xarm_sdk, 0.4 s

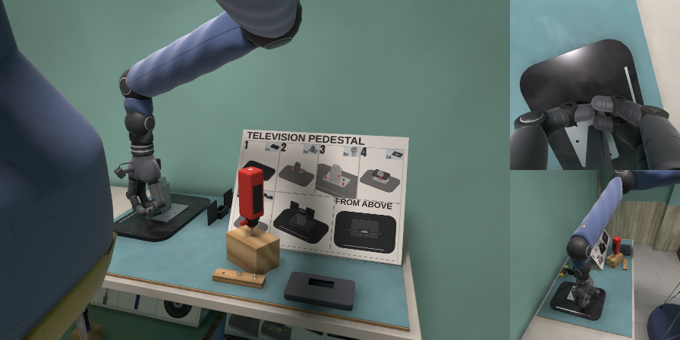R 823 97 860, 2 2 -100, 58 81 3, 0, tips 0 -12 159, 15 5 159, -15 8 160. Base. Camera -116 -339 1290, 95 13 -29, 13 -99 -1
arm.set_servo_cartesian([823.3, 97.5, 859.6, 178.3, 0.1, 144.6])
arm.set_gripper_position(0)
arm.move_thumb(0.0, -11.6, 158.5)
arm.move_index(15.2, 4.5, 159.3)
arm.move_middle(-15.2, 8.3, 160.0)
base.move(0.0, 0.0, 0.0)

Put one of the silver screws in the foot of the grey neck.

arm.set_servo_cartesian([823.4, 97.2, 855.6, 178.3, 0.2, 144.6])
arm.move_thumb(0.0, -8.8, 157.3)
arm.move_index(15.2, 4.7, 159.3)
arm.move_middle(-15.2, 3.4, 157.3)
